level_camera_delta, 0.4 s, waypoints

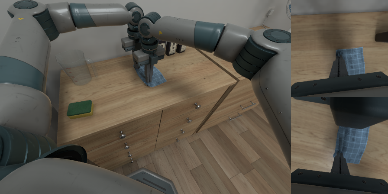R 16 428 468, 0 100 0, 88 0 48, 2. L -49 427 582, 0 100 0, 88 0 48, 2. Camera 455, 0 77 63, 100 0 0

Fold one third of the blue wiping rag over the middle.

R501505501500500500501 L501504501500500500501
